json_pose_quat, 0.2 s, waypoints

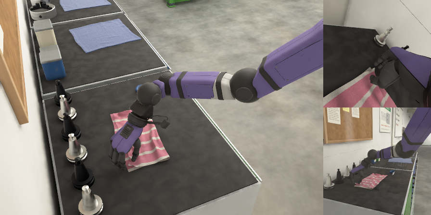R 569 -72 981, 3 4 -100, 71 70 6, 32, tips 15 24 122, 21 71 123, 4 71 123, -12 71 120, -27 73 108. Base. Camera 478 558 1738, -3 -77 -64, -100 4 -1
{"arm": {"position": [0.569, -0.072, 0.981], "rotation": [0.008, 0.385, 0.923, 0.027], "gripper": 0.032, "thumb": [0.015, 0.024, 0.122], "index": [0.021, 0.071, 0.123], "middle": [0.004, 0.071, 0.123], "ring": [-0.012, 0.071, 0.120], "little": [-0.027, 0.073, 0.108]}, "base": [0.000, 0.000, 0.000]}

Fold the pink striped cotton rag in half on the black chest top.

{"arm": {"position": [0.574, -0.060, 0.981], "rotation": [0.020, 0.364, 0.930, 0.057], "ring": [-0.013, 0.071, 0.120]}}
